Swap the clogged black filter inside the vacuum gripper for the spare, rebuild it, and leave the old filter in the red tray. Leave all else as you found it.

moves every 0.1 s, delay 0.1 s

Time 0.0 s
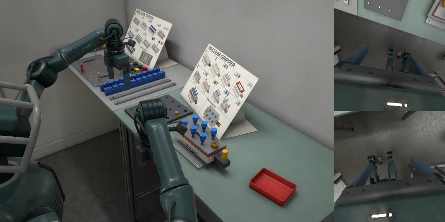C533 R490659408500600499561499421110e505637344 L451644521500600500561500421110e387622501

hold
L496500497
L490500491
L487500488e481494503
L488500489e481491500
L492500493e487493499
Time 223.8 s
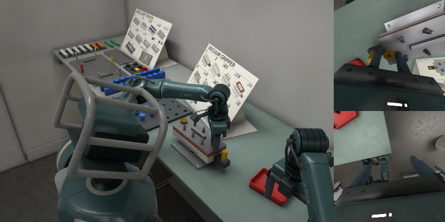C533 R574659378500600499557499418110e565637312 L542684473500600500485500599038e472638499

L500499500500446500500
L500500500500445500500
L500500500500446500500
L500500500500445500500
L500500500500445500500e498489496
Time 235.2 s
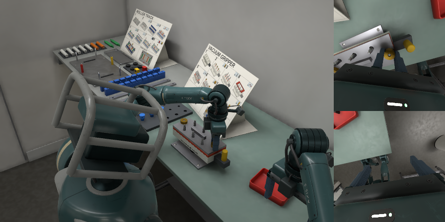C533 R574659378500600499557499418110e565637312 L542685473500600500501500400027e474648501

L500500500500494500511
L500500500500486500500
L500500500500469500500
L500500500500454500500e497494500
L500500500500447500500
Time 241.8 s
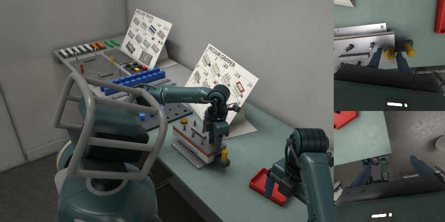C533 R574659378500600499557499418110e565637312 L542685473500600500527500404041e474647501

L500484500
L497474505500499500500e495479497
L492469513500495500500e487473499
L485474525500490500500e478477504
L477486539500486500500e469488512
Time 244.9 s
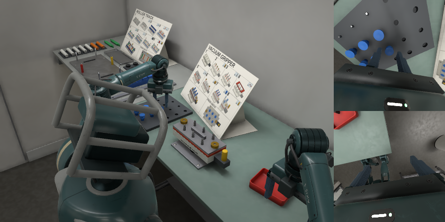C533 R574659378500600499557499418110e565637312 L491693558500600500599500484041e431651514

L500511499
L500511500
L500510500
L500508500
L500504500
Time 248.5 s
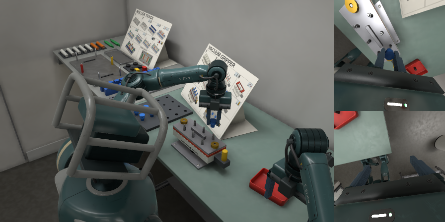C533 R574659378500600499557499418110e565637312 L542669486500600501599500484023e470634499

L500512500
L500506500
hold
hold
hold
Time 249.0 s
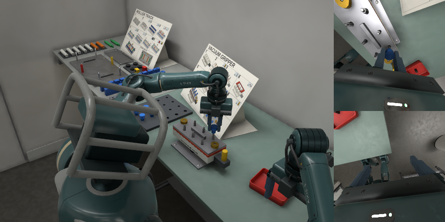C533 R574659378500600499557499418110e565637312 L542674485500600500599500484023e470636500

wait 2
L500501499
hold
L499503499
L499504499
L500506500
L500506500
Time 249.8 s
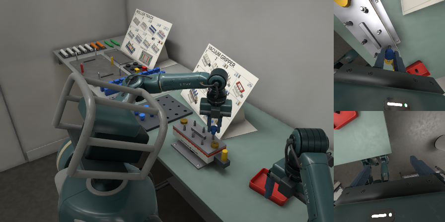C533 R574659378500600499557499418110e565637312 L542676485501600500599500483023e470636500

L500506500
L500506500
L500505500
L500506500
hold
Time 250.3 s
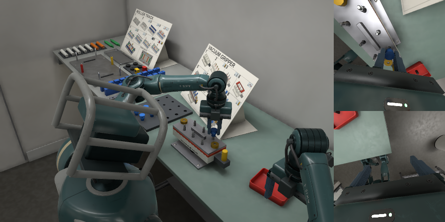C533 R574659378500600499557500418110e565637312 L542678485501600501599499484023e470637501

hold
hold
L499502500
L499499500
hold
L499499500
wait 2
L500499500500500501517
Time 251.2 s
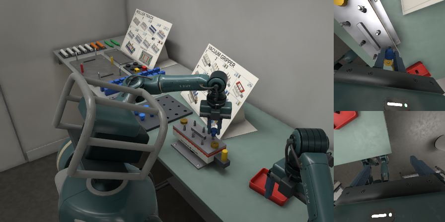C533 R574659378500600499557499418110e565637312 L542678485501600500599499484023e470637501

hold
hold
hold
hold
hold
L500494500
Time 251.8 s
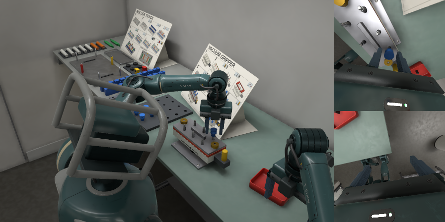C533 R574659378500600499557499418110e565637312 L542678485500600500599500484040e470637500

L500484500
L497477502
L493475506
L485482516
L474497528
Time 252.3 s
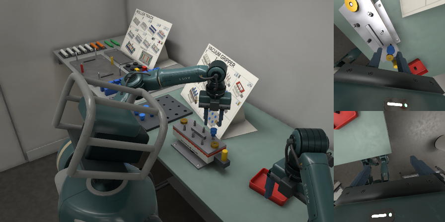C533 R574659378500600499557500418110e565637312 L540668487500600500599500483040e469634499

L466506537
L464509539e462508518
L464510538e462508515
L464510538e464510513
L464510538e466511511
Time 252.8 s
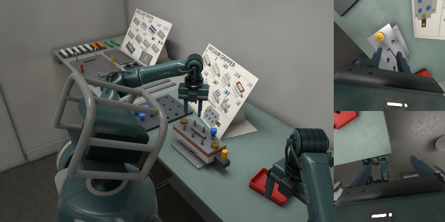C533 R574659378500600499557500418110e565637312 L521671507500600500599500483040e451637508

L465510538e467511508
L464510538
L464509539
L465509538
L465510538
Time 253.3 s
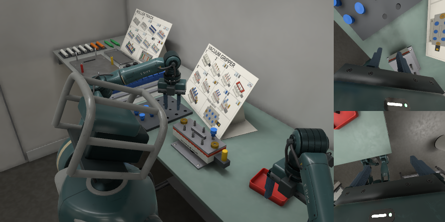C533 R574659378500600499557500418110e565637312 L502677528500600500599500484040e433644512

L464510538
L465511538
L470514533
L476519526
L484522517
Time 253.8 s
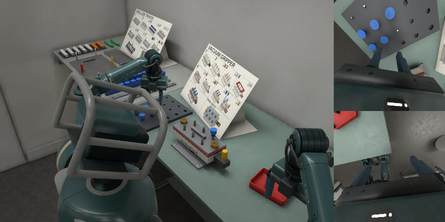C533 R574659378500600499557500418110e565637312 L483683547500600500599500484040e421650512

L493522507
L499518501
L500512500
L500506500
hold
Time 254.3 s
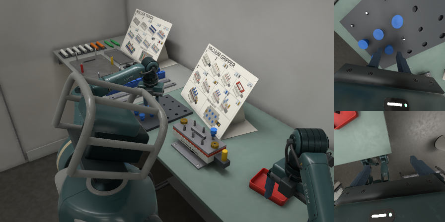C533 R574659378500600499557499418110e565637312 L480693550500600500599500483040e418653512

hold
hold
L500504500e498497499
L500508500
L499511500
L500513500
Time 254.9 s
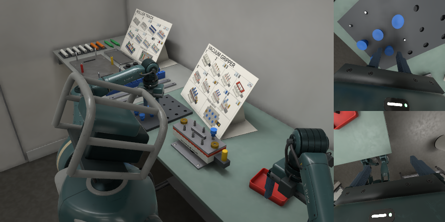C533 R574659378500600499557499418110e565637312 L480695550500600500599500484040e417653512

L500510500
L500507500
L500505501
hold
L500500500
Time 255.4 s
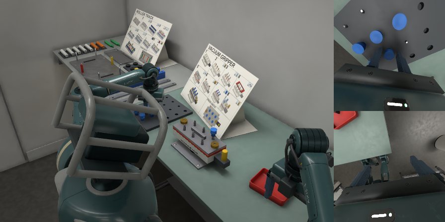C533 R574659378500600499557499418110e565637312 L480700550500600500599500484040e416655512

hold
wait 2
L500499500500500500476
hold
L500500500
hold
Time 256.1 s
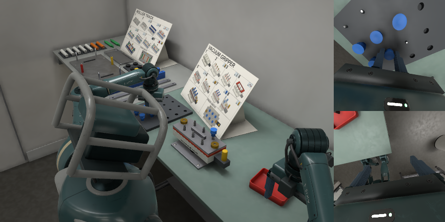C533 R574659378500600499557499418110e565637312 L480699550500600500599500484025e416654512

hold
hold
L500496500
L500488500500500500490
L501475499
L502464497
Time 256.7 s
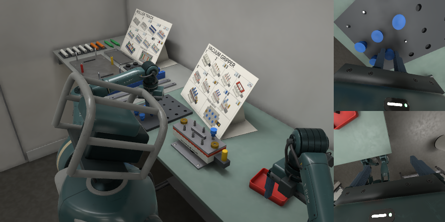C533 R574659378500600499557499418110e565637312 L480696550500600500599500484023e417654512

L509463487
L518470474
L525478464
L528485459
L529490457499500500500e516489500
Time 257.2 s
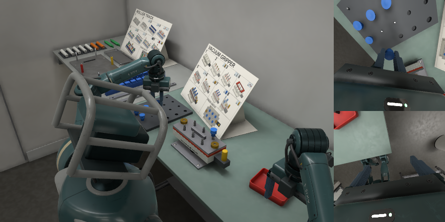C533 R574659378500600499557499418110e565637312 L489680538500600501599500484023e422649512

L530491456
L530491456
L530491457
L531491457
L530491457e528487495
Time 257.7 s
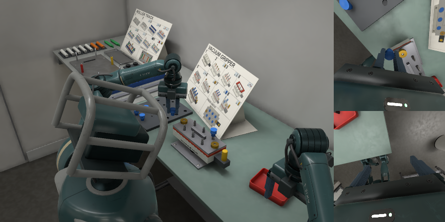C533 R574659378500600499557499418110e565637312 L506674514500600500599500484023e433643512

L530491457e530486493
L530491457e532486491
L529491458e533487489
L529491459e533487487
L527493461
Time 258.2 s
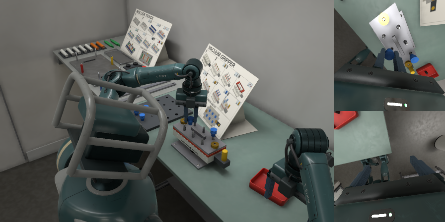C533 R574659378500600499557499418110e565637312 L522669490500600500599500484023e450636508

L523497467
L516505477
L508514489
L502517497
L500512500
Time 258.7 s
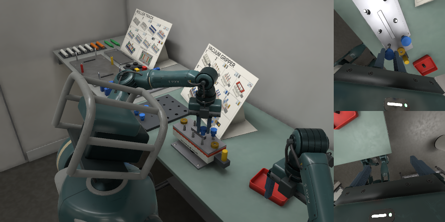C533 R574659378500600499557499418110e565637312 L531672478500600500599500484023e463633503

L500506500
hold
hold
hold
L500503500
L499506500
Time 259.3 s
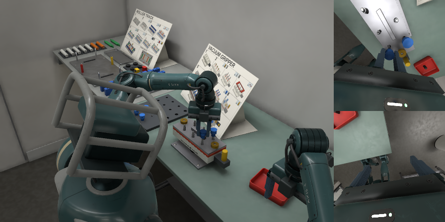C533 R574659378500600499557499418110e565637312 L531674478500600500599500483023e462635503

L499508500
L500507500
L501506500
L500505500
L500505500
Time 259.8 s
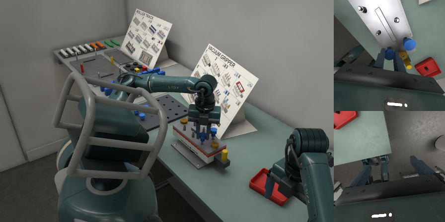C533 R574659378500600499557499418110e565637312 L531678477500600500599500483023e462637504

L500506500
hold
hold
L500503500
L500499500
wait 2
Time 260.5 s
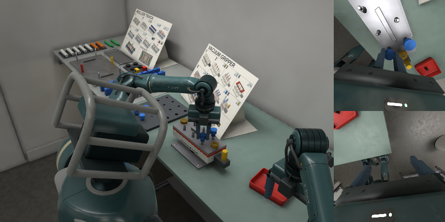C533 R574659378500600499557499418110e565637311 L531678477500600500599500484023e462637504

hold
L500499500500500500517
hold
hold
hold
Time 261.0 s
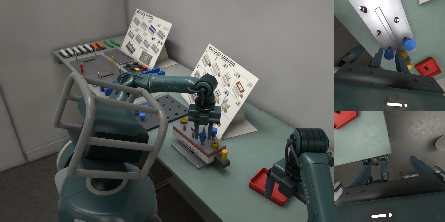C533 R574659378500600499557499418110e565637312 L531678477500600500599500483038e462637504

hold
hold
L500495500
L500485500
L497477502
L493475506e493488497
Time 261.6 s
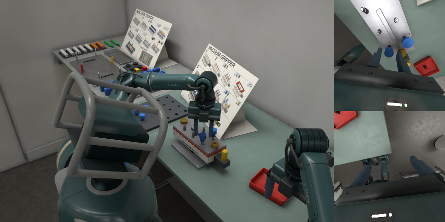C533 R574659378500600499557499418110e565637312 L531673478500600500599500484040e462635504

L485482516e484492503
L474495529
L467506537
L464510538
L464510538
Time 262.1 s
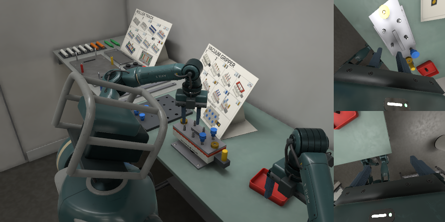C533 R574659378500600499557499418110e565637312 L518669491500600500599500483040e451635507

L464510538
L464510539e462513506
L465510539e463512503
L465509538
L464509538
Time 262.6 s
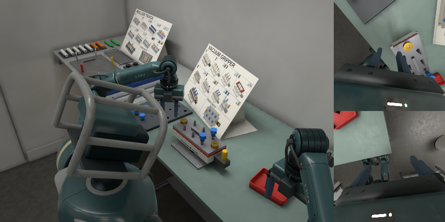C533 R574659378500600499557500418110e565637312 L499675512500600500599500483040e429643512

L464510539
L465510539
L465510538
L465511537
L469514533
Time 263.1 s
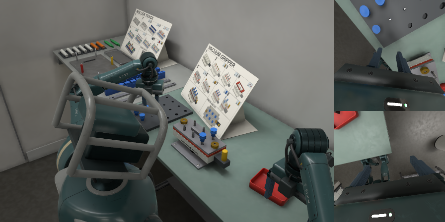C533 R574659378500600499557500418110e565637312 L479680533500600500599500484040e413651511

L476519526
L485522517
L494522508
L499518502
L500512500
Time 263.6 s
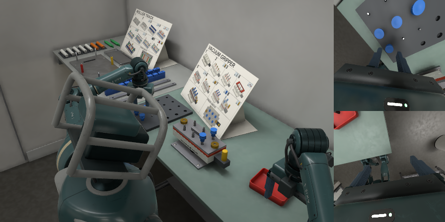C533 R574659378500600499557500418110e565637312 L470691543500600500599500484040e406656509

L500506499
hold
L500500500
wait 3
L500504500
L500508499
